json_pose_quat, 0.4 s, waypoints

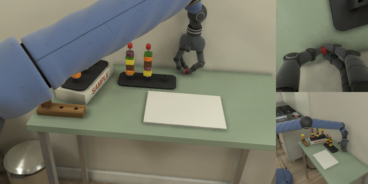R 828 -785 25, 7 2 -100, 43 90 5, 5, tips 0 -13 173, 15 17 176, -15 12 175. Base. Camera -336 -565 674, 83 0 -56, 1 -100 1
{"arm": {"position": [0.828, -0.785, 0.025], "rotation": [0.031, 0.223, 0.974, 0.019], "gripper": 0.005, "thumb": [0.000, -0.013, 0.173], "index": [0.015, 0.017, 0.176], "middle": [-0.015, 0.012, 0.175]}, "base": [0.000, 0.000, 0.000]}

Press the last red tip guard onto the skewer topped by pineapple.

{"arm": {"position": [0.826, -0.780, 0.117], "rotation": [0.032, 0.218, 0.975, 0.020], "gripper": 0.000, "thumb": [0.000, 0.000, 0.168], "index": [0.015, 0.000, 0.171], "middle": [-0.015, 0.005, 0.173]}}
